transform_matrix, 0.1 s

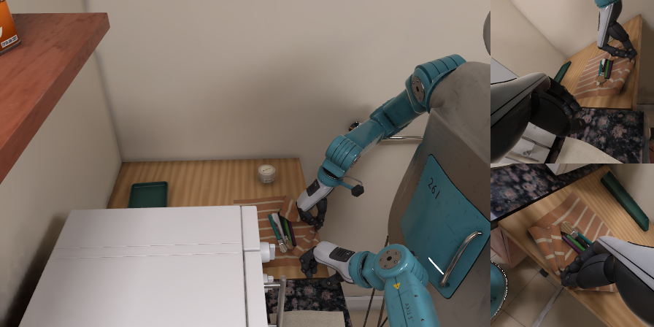R 255 -252 938, -29 1 -96, 96 -3 -29, 0, tips 15 42 126, 23 47 125, 6 51 127. L 316 -39 1000, 16 -19 -97, -63 73 -25, 18, tips 15 -31 125, 21 -63 126, 4 -63 125. Base. Camera 542 472 1704, -10 -79 -60, -99 13 0
right matrix: 0.035 0.957 -0.288 0.255 0.999 -0.034 0.009 -0.252 -0.001 -0.288 -0.958 0.938; gripper: 0.000; thumb: 0.015 0.042 0.126; index: 0.023 0.047 0.125; middle: 0.006 0.051 0.127
left matrix: -0.760 -0.630 0.160 0.316 -0.650 0.735 -0.194 -0.039 0.005 -0.251 -0.968 1.000; gripper: 0.018; thumb: 0.015 -0.031 0.125; index: 0.021 -0.063 0.126; middle: 0.004 -0.063 0.125
base: 0.000 0.000 0.000

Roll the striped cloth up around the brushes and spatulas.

right matrix: 0.035 0.956 -0.290 0.253 0.999 -0.033 0.011 -0.252 0.001 -0.290 -0.957 0.938; thumb: 0.017 0.067 0.116; index: 0.019 0.034 0.119; middle: 0.005 0.040 0.121
left middle: 0.004 -0.064 0.125
